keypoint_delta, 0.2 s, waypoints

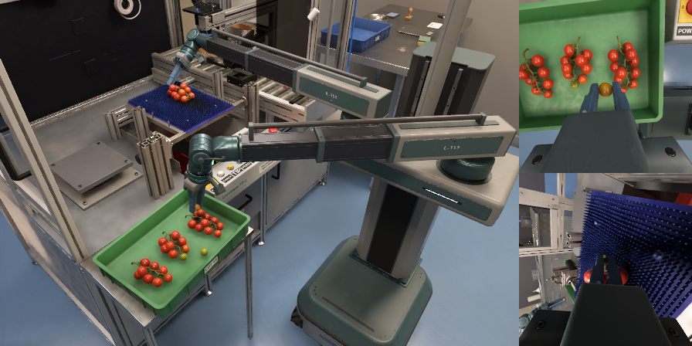R -389 692 1495, -46 61 -65, 27 79 54, 4. L -193 779 815, -18 97 13, 58 0 82, 21. Camera 935, 0 62 78, 100 0 0

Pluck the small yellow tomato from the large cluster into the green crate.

R500499501499497497501504502 L488502452515504481521504489
